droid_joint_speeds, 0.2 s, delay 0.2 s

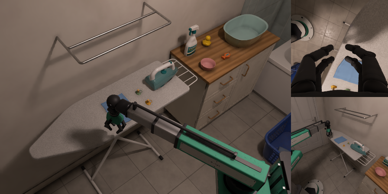R joints 24 111 128 0 -90 -4, 705 -296 133, 0 0 -100, 94 -35 0, 29, tips 18 -22 146, 18 23 146, -18 23 146, -18 -23 146. Torso joints 889. Camera 471 579 1487, 5 -64 -76, -99 -12 3

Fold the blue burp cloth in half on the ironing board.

[0.30, 0.015, 0.014, 0.00, -0.04, 0.40, 0.77, 0.000, 0.000, 0.000, 0.000, 0.000, 0.000, 0.000, 0.000, 0.000, 0.000, 0.000, 0.000, 0.000]
